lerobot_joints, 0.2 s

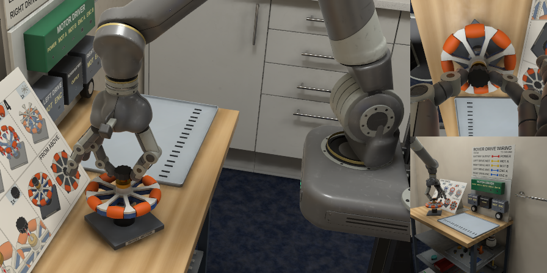R joints -17 16 2 112 -17 61 8, 516 151 941, 0 -1 -100, 100 -10 0, 29, tips 0 -28 175, 30 96 176, 0 25 178, -30 96 176. Torso joints 680. Camera 221 1160 1640, 12 -85 -51, -99 -16 5
{"j1.pos": -17.0, "j2.pos": 16.0, "j3.pos": 1.6, "j4.pos": 111.7, "j5.pos": -17.4, "j6.pos": 61.0, "j7.pos": 8.4, "grip.pos": 19, "thumb_x.pos": 0.0, "thumb_y.pos": -27.7, "thumb_z.pos": 175.5, "index_x.pos": 30.3, "index_y.pos": 95.8, "index_z.pos": 176.0, "middle_x.pos": 0.0, "middle_y.pos": 25.0, "middle_z.pos": 177.8, "ring_x.pos": -30.3, "ring_y.pos": 95.8, "ring_z.pos": 176.0, "t1.pos": 680.2}

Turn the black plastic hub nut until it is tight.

{"j1.pos": -20.2, "j2.pos": 15.9, "j3.pos": -2.1, "j4.pos": 111.9, "j5.pos": -15.6, "j6.pos": 60.7, "j7.pos": 31.5, "grip.pos": 10, "thumb_x.pos": 0.0, "thumb_y.pos": -17.0, "thumb_z.pos": 171.7, "index_x.pos": 30.3, "index_y.pos": 95.3, "index_z.pos": 176.2, "middle_x.pos": 0.0, "middle_y.pos": 7.9, "middle_z.pos": 171.7, "ring_x.pos": -30.3, "ring_y.pos": 95.3, "ring_z.pos": 176.3, "t1.pos": 680.2}
